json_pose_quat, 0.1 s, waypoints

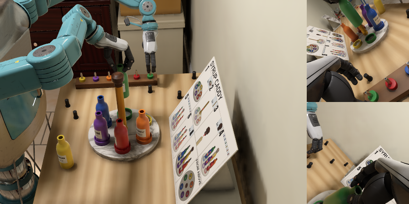R 396 201 235, 5 -3 -100, 95 31 4, 14, tips 15 32 124, 24 61 125, 6 62 125. L 435 441 84, 0 0 -100, -37 93 0, 47, tips 15 -16 124, 24 -78 126, 6 -78 125. Base. Camera 790 -874 1026, -20 74 -64, 97 23 -4
{"right": {"position": [0.396, 0.201, 0.235], "rotation": [0.028, 0.587, 0.809, 0.002], "gripper": 0.014, "thumb": [0.015, 0.032, 0.124], "index": [0.024, 0.061, 0.125], "middle": [0.006, 0.062, 0.125]}, "left": {"position": [0.435, 0.441, 0.084], "rotation": [0.001, 0.189, -0.982, 0.000], "gripper": 0.047, "thumb": [0.015, -0.016, 0.124], "index": [0.024, -0.078, 0.126], "middle": [0.006, -0.078, 0.125]}, "base": [0.000, 0.000, 0.000]}

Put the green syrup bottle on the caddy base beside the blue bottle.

{"right": {"position": [0.396, 0.201, 0.220], "rotation": [0.024, 0.566, 0.824, 0.004], "gripper": 0.001, "thumb": [0.017, 0.050, 0.118], "index": [0.022, 0.053, 0.122], "middle": [0.005, 0.052, 0.121]}, "left": {"position": [0.435, 0.440, 0.085], "rotation": [0.000, 0.183, -0.983, 0.000], "gripper": 0.048, "thumb": [0.015, -0.017, 0.124], "index": [0.024, -0.077, 0.126]}}
